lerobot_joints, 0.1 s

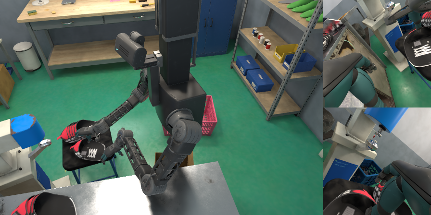R joints 3 29 -28 94 -28 -56 74, 552 -309 677, 31 -15 -94, 84 -42 35, 65, tips 15 7 124, 21 87 126, 4 87 125, -12 87 122. L joints 33 13 -83 101 -3 -88 83, 382 -72 706, 0 0 -100, -100 0 0, 96, tips 15 12 123, 21 -106 124, 4 -106 125, -13 -107 122. Torso joints 307. Base. Camera 338 794 1937, -23 -67 -70, -94 34 -2
{"right_j1.pos": 3.2, "right_j2.pos": 29.0, "right_j3.pos": -28.4, "right_j4.pos": 94.5, "right_j5.pos": -27.5, "right_j6.pos": -56.2, "right_j7.pos": 74.4, "right_grip.pos": 68, "right_thumb_x.pos": 15.1, "right_thumb_y.pos": 7.0, "right_thumb_z.pos": 124.5, "right_index_x.pos": 21.0, "right_index_y.pos": 87.0, "right_index_z.pos": 125.9, "right_middle_x.pos": 4.0, "right_middle_y.pos": 86.6, "right_middle_z.pos": 125.4, "right_ring_x.pos": -12.4, "right_ring_y.pos": 87.3, "right_ring_z.pos": 121.7, "left_j1.pos": 32.7, "left_j2.pos": 12.9, "left_j3.pos": -82.6, "left_j4.pos": 101.2, "left_j5.pos": -2.6, "left_j6.pos": -87.9, "left_j7.pos": 82.9, "left_grip.pos": 100, "left_thumb_x.pos": 15.1, "left_thumb_y.pos": 12.0, "left_thumb_z.pos": 123.1, "left_index_x.pos": 21.1, "left_index_y.pos": -105.6, "left_index_z.pos": 124.2, "left_middle_x.pos": 4.0, "left_middle_y.pos": -106.2, "left_middle_z.pos": 125.3, "left_ring_x.pos": -12.5, "left_ring_y.pos": -106.9, "left_ring_z.pos": 121.5, "t1.pos": 306.8, "forward.pos": 0.0, "left.pos": 0.0, "turn_left.pos": 0.0}

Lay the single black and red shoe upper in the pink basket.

{"right_j1.pos": 3.1, "right_j2.pos": 28.4, "right_j3.pos": -28.5, "right_j4.pos": 93.1, "right_j5.pos": -29.8, "right_j6.pos": -54.9, "right_j7.pos": 76.0, "right_grip.pos": 66, "right_thumb_x.pos": 15.1, "right_thumb_y.pos": 9.5, "right_thumb_z.pos": 124.5, "right_index_x.pos": 21.0, "right_index_y.pos": 85.6, "right_index_z.pos": 125.9, "right_middle_x.pos": 4.0, "right_middle_y.pos": 84.0, "right_middle_z.pos": 125.4, "right_ring_x.pos": -12.4, "right_ring_y.pos": 84.8, "right_ring_z.pos": 121.7, "left_j1.pos": 32.7, "left_j2.pos": 12.9, "left_j3.pos": -82.6, "left_j4.pos": 101.2, "left_j5.pos": -2.6, "left_j6.pos": -87.9, "left_j7.pos": 82.9, "left_grip.pos": 100, "left_thumb_x.pos": 15.0, "left_thumb_y.pos": 11.9, "left_thumb_z.pos": 123.1, "left_index_x.pos": 21.1, "left_index_y.pos": -105.6, "left_index_z.pos": 124.2, "left_middle_x.pos": 4.0, "left_middle_y.pos": -106.2, "left_middle_z.pos": 125.3, "left_ring_x.pos": -12.6, "left_ring_y.pos": -106.9, "left_ring_z.pos": 121.5, "t1.pos": 306.6, "forward.pos": 0.0, "left.pos": -0.1, "turn_left.pos": 0.0}
